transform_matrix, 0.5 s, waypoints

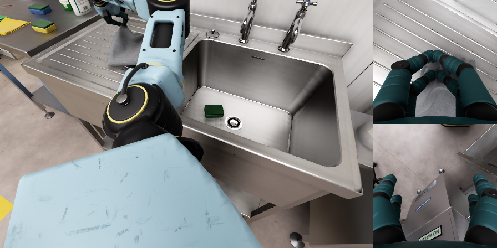R 418 -242 1033, 0 0 -100, 0 100 0, 112, tips 19 -66 131, 19 66 131, -19 66 131, -19 -66 131. L 80 867 1010, 31 62 -72, 94 -31 14, 0, tips 19 3 132, 19 -7 133, -19 -6 132, -19 11 133. Camera 77 71 1298, 20 56 -80, 94 -34 0
right matrix: -1.000 0.000 -0.002 0.418 0.000 1.000 -0.001 -0.242 0.002 -0.001 -1.000 1.033; gripper: 0.112; thumb: 0.019 -0.066 0.131; index: 0.019 0.066 0.131; middle: -0.019 0.066 0.131; ring: -0.019 -0.066 0.131
left matrix: 0.131 0.941 0.311 0.080 0.721 -0.306 0.621 0.867 0.680 0.144 -0.719 1.010; gripper: 0.000; thumb: 0.019 0.003 0.132; index: 0.019 -0.007 0.133; middle: -0.019 -0.006 0.132; ring: -0.019 0.011 0.133

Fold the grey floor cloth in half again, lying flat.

right matrix: -1.000 0.000 -0.002 0.418 0.000 1.000 0.000 -0.242 0.002 0.000 -1.000 1.033
left matrix: 0.043 0.921 0.388 0.085 0.718 -0.298 0.629 0.896 0.695 0.252 -0.674 0.975; thumb: 0.019 -0.015 0.122; index: 0.019 0.020 0.117; middle: -0.019 0.020 0.116; ring: -0.019 -0.017 0.118
